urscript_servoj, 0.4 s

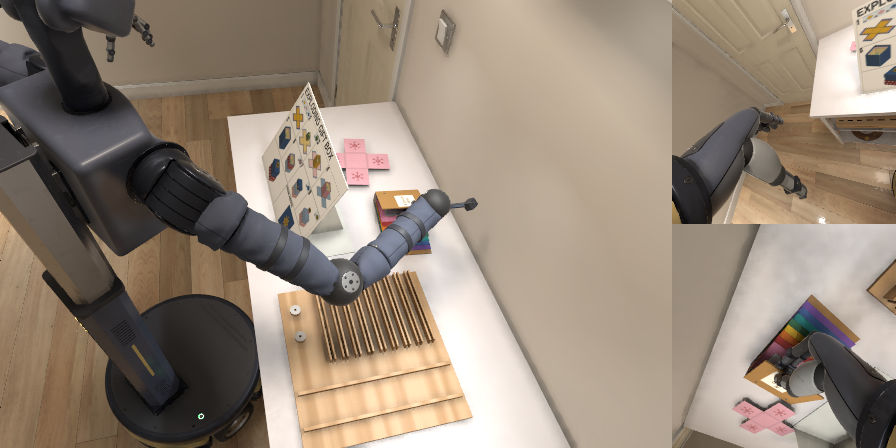R joints 35 47 -24 68 74 -72 127, 635 -388 69, 62 68 -38, -24 -30 -92, 0, tips 15 39 124, 23 52 126, 5 52 125, -10 43 56, -22 42 51. L joints 61 124 -41 142 101 -58 30, 317 374 342, 0 0 -100, -100 0 0, 96, tips 15 12 123, 21 -106 124, 4 -106 125, -13 -107 122, -28 -104 102. Torso joints 720. Base. Camera -168 -729 1002, 50 38 -78, 66 -75 6
servoj([0.6036, 0.8126, -0.4156, 1.1815, 1.2943, -1.2552, 2.2193]) # right
rq_move(255) # right
set_thumb([0.015, 0.039, 0.124]) # right
set_index([0.023, 0.052, 0.126]) # right
set_middle([0.005, 0.052, 0.125]) # right
set_ring([-0.010, 0.043, 0.056]) # right
set_little([-0.022, 0.042, 0.051]) # right
servoj([1.0581, 2.1693, -0.7107, 2.4795, 1.7683, -1.0194, 0.5232]) # left
rq_move(0) # left
set_thumb([0.015, 0.012, 0.123]) # left
set_index([0.021, -0.106, 0.124]) # left
set_middle([0.004, -0.106, 0.125]) # left
set_ring([-0.013, -0.107, 0.122]) # left
set_little([-0.028, -0.104, 0.102]) # left
set_torso([0.720])
set_base([0.000, 0.000, 0.0000])

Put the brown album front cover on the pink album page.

servoj([0.6164, 0.8160, -0.4329, 1.1922, 1.2714, -1.2742, 2.2455]) # right
rq_move(230) # right
set_thumb([0.015, 0.033, 0.124]) # right
set_index([0.023, 0.061, 0.126]) # right
set_middle([0.005, 0.059, 0.125]) # right
set_ring([-0.010, 0.043, 0.057]) # right
set_little([-0.021, 0.041, 0.052]) # right
set_base([0.000, 0.000, 0.0004])
